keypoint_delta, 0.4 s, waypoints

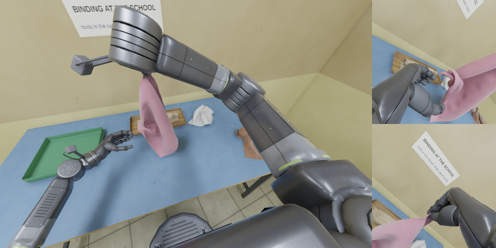R -128 183 402, 0 87 49, -35 -46 82, 0, tips 14 43 125, 23 49 125, 4 50 125, -12 47 122, -28 50 110. L -258 478 351, 95 18 27, 28 -1 -96, 60, tips 15 -9 124, 21 -84 125, 4 -85 125, -13 -84 121, -28 -87 109. Base. Camera 664, 0 73 69, 100 0 0

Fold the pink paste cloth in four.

R501500500t502516493i498491496m501496498r500500500l500500500 L500500500499502500499502500t500501500i500500500m500500500r500500500l500500500 B500500500
